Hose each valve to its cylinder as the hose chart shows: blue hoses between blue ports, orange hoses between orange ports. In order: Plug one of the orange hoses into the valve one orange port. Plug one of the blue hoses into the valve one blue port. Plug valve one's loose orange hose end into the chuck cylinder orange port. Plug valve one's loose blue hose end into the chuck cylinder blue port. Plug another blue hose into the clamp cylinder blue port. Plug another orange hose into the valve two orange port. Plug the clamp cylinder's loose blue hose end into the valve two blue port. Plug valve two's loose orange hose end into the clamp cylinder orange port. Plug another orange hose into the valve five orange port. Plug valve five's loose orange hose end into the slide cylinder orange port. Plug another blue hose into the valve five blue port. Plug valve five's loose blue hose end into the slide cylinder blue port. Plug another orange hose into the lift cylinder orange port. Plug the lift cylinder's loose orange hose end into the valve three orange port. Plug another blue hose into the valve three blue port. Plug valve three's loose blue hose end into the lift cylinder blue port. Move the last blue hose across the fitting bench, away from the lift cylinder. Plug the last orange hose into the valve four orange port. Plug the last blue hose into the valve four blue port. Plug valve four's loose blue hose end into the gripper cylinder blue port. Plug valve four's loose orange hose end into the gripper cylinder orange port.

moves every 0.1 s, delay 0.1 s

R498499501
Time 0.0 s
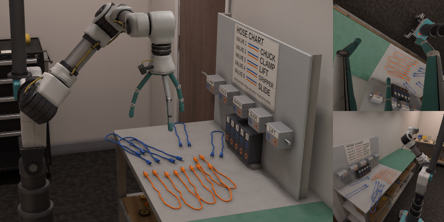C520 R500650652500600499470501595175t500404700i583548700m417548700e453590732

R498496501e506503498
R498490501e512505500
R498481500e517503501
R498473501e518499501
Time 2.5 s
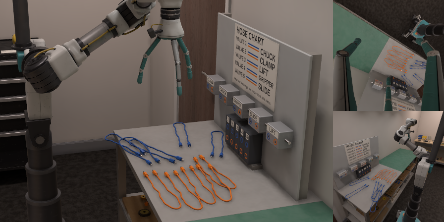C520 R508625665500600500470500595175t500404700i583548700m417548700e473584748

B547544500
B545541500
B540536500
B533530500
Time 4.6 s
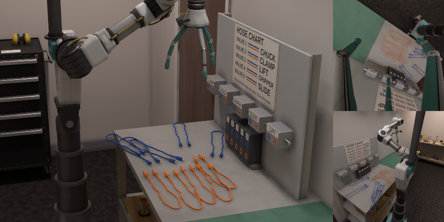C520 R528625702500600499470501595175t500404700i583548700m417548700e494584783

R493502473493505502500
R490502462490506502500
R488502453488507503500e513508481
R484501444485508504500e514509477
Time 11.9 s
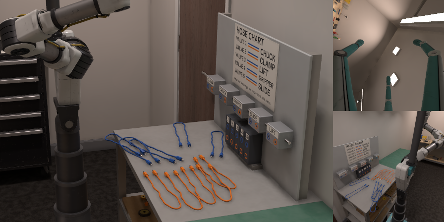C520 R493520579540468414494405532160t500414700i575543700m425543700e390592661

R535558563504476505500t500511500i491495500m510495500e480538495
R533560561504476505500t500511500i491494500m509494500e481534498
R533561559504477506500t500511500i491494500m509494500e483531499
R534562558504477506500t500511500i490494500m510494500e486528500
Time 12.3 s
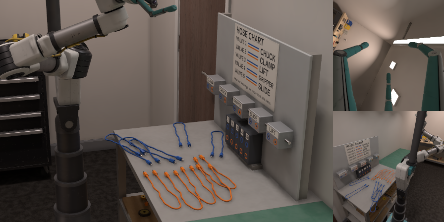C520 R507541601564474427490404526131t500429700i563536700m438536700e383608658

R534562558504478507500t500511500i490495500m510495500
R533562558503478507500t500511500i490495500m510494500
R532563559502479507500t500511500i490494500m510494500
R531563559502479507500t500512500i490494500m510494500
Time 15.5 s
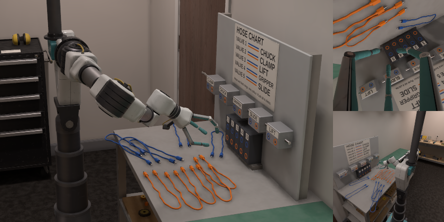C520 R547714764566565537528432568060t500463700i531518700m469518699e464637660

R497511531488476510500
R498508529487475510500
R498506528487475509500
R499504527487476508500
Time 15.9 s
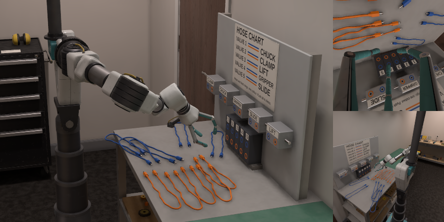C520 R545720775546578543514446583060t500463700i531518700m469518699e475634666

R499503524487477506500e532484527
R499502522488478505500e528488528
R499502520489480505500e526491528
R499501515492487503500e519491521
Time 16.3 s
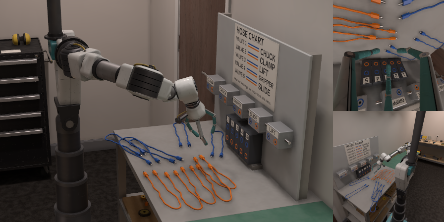C520 R544722784527587541493459591060t500463700i531518700m469518699e487628676

Re509496510
hold
hold
R499498500500500500500
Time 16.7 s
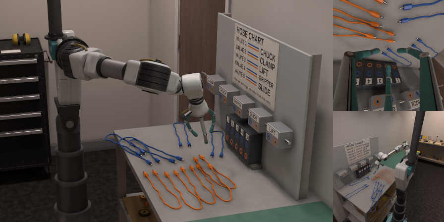C520 R544723787520590538484465592060t500463700i531518700m469518699e492626682

hold
hold
hold
hold
hold
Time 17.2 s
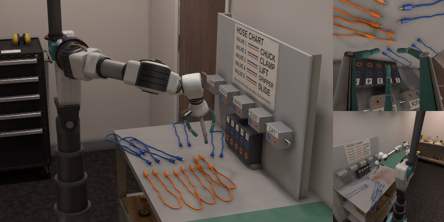C520 R544723787520590538484465592060t500463700i531518700m469518699e492626682

R497499500
R497499499
hold
hold
hold
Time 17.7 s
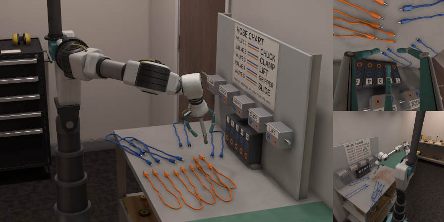C520 R543723787520590538484465592060t500463700i531518700m469518699e491626681

R498499501t500510500i492495500m508495500
Rt500515502m514492502
Rt500515502m514492502
Rt500516500i498499500m515491500
Rt500516498m514492498
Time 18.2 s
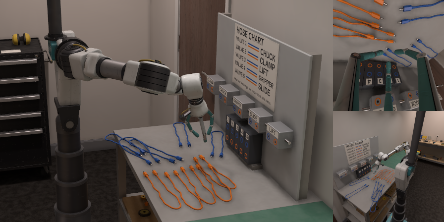C520 R543723787520590538484465592035t500478701i524513700m481511701e491627681

hold
hold
Rt500501500
hold
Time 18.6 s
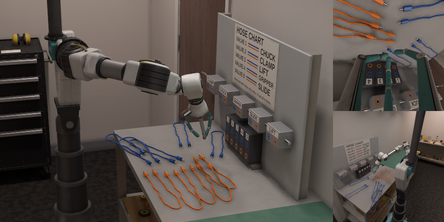C520 R543723787520590538484465592014t500493700i523513700m494504699e491627681

hold
R500502502499496501500
R502505503498491501500
R505511505497483502500
R506515506496477502500
R507519507495472502500
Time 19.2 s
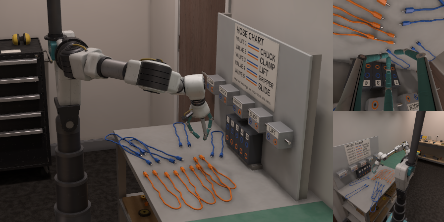C520 R544725787515591538476466591014t500493700i523513700m494504699e493626684

R507521507494470502500
R506522508494468501500e522501534
R506522508494468501500
R506520508495469500500
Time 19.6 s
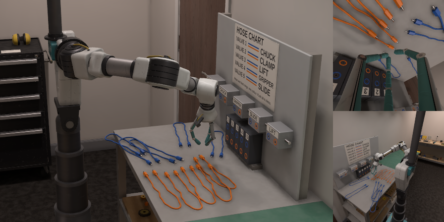C520 R546732789500594535447471580014t500493700i523513700m494504699e500626693

R505519508495471499500
R504516506496477499500
R502511505496483499500
R501505503498491499500
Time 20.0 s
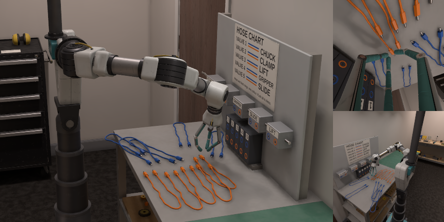C520 R547740791489596527423474558014t500493700i523513700m494504699e506629705

hold
hold
hold
hold
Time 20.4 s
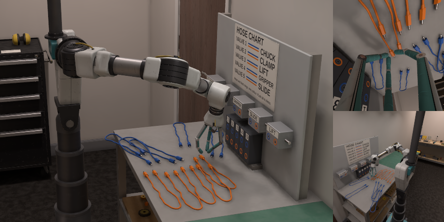C520 R548741792487596525418476552014t500493700i523513700m494504699e508630707

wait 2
R498504500
R498509500
R498517501499501500500e502509505
R498521501499502500500e502509506
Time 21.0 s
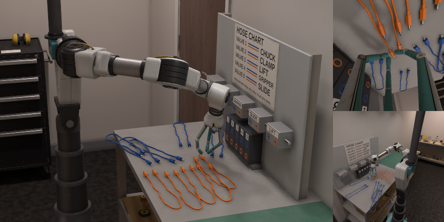C520 R548743792488596525418476552014t500493700i523513700m494504699e508630707

R498522501e502511506
R498518501e501509504
R498513501
R499508501
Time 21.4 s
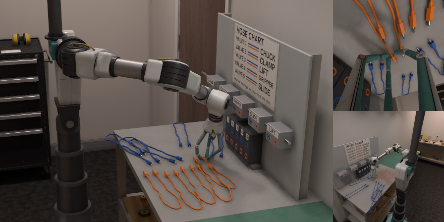C520 R547750792488596524419476554014t500493700i523513700m494504699e509634710

hold
R498504501t500497501
Rt500495502
Rt500493503i500499500
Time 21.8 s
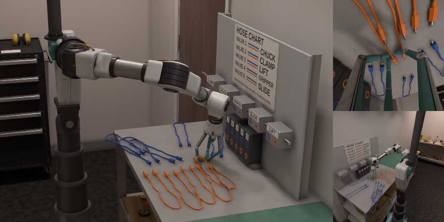C520 R548751792488596524419476554013t500496699i523514699m494504699e509634710

Rt500491503
Rt500497502i491494501m506496497
Rt500500501i486491496
Rt500503500
Rt500505499
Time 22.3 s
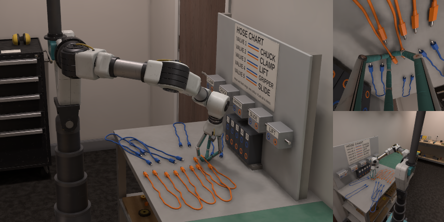C520 R548751791488596524419477554004t500496699i513508698m496504699e509634710

Rt500506498
Rt500507497i496497498
Rt500508496
Rt500508496
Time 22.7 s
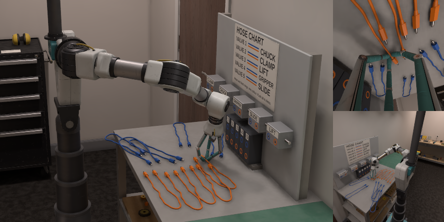C520 R548752792488596524419477554004t500498698i513508697m495505699e509634710

hold
Rt500508497
Rt500508498
hold
Rt500508499
hold
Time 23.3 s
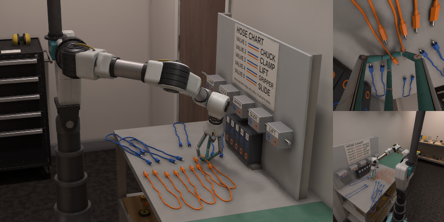C520 R548752792488596524419477554004t500499697i513509697m495506699e509635711

Rt500507499
R496502501500500500500t500505498
Rt500504498
Rt500502497
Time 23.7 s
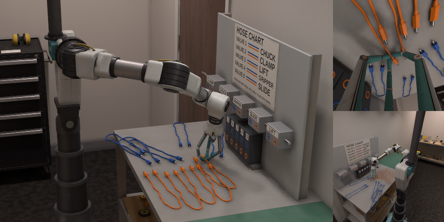C520 R548752792488596524419477554004t500500698i513510697m495507699e509634710

Rt500501499i487491495
Rt500501499
Rt500501500
Rt500502500i487492495
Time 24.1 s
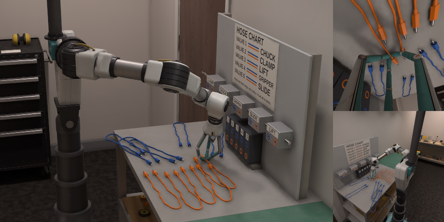C520 R548752792488596525419477554003t500498697i512507697m495505699e509634710

Rt500503501
Rt500504501
hold
Rt500504500
Rt500504499
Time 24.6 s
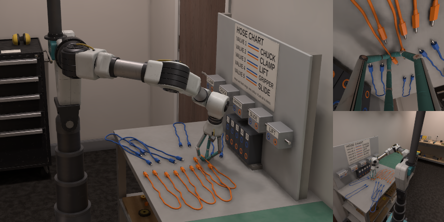C520 R548752792489596525419477554003t500499698i512508697m495506699e509634710

Rt500504498
Rt500503497
hold
hold
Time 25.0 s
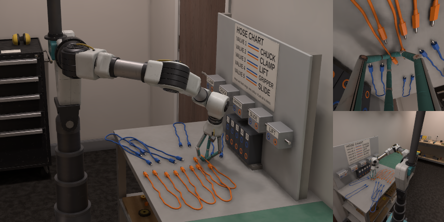C520 R548752792488596525419477554003t500498698i512508697m495505699e509634710

Ri487492495
Rt500506498
R498499499t500506499
R498495499t500507499
R498488501500502500500t500507499
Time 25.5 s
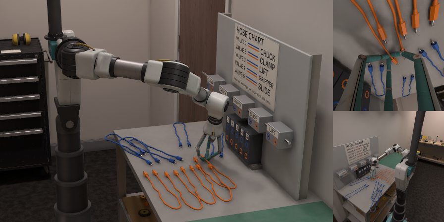C520 R548752792488596525419476554003t500498698i512507697m495505699e509634710

R497479504500505500500t500503500
R496473509500511500500t500501499i486492494
R493473515500518500500e498483495
R492477520500525500500i486492494e500484499
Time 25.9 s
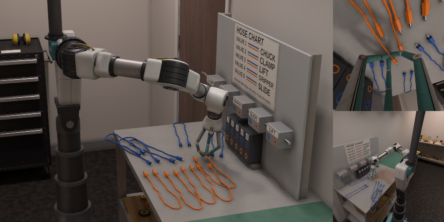C520 R547745793490596525424476560003t500496698i512506697m495504699e508632708

R491480525500530500500e501486503
R492484528500533500500i485493494e502490506
R493487530500534500500e504494511
R496490532500535500500e505495514
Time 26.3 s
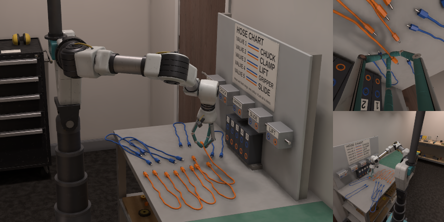C520 R546739802500596527449477583003t500496698i512505697m495503699e508626709

R498493533500535500500
R500497533501534500500
R503499532501534500500
R505502529501534500500
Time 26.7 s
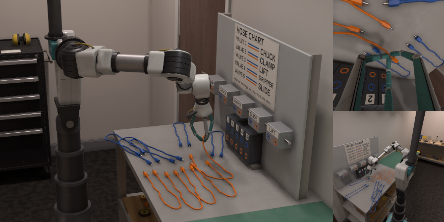C520 R546737812511596525486477596003t500495698i512505697m495504698e511625716

R508503525500535500500e507510528
R509505520500535500500e506509527
R511505514500535500500
R511505509500534500500
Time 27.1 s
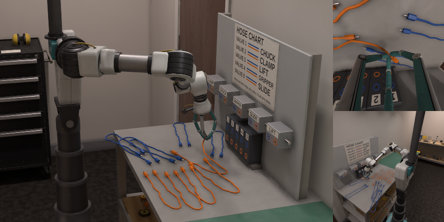C520 R550739820519596519526477594003t500496698i512505697m495504698e513629726

R512504507500532499500
R510503506500528499500
R508502504500522499500
R504501503500514500500
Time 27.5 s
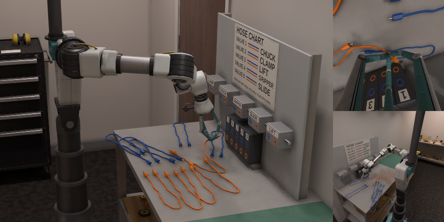C520 R555741822525596510558476578003t500496698i512504697m495504698e514632733

hold
R500499501500503500500
hold
hold
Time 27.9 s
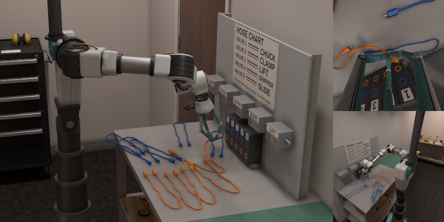C520 R556741822526596508565477572003t500496698i512504697m495504698e515634735

hold
R502497501500505500500
R506496502500511499500e501498510
R509496502500516500500e501500512
R510496502499516500500e500500511
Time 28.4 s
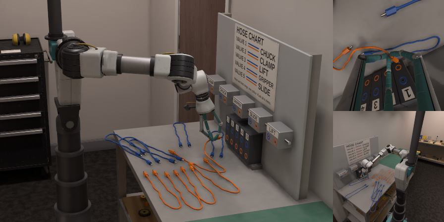C520 R557741822526596507569476568003t500496698i512504697m495504698e515634736

R506497501500511500500e501502509
R502498501500506500500e500502503
hold
hold
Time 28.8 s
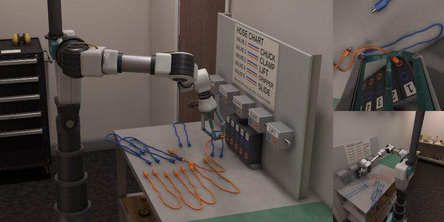C520 R560740822527596503578477558003t500496698i512504697m495504698e515634739

hold
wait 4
R501500501
R503501501
R504502501
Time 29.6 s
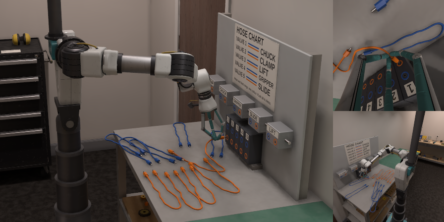C520 R560740822527596503579477557003t500496698i512504697m495504698e515634739

R503502501
R502501501
R502501501
R503499502i484495494
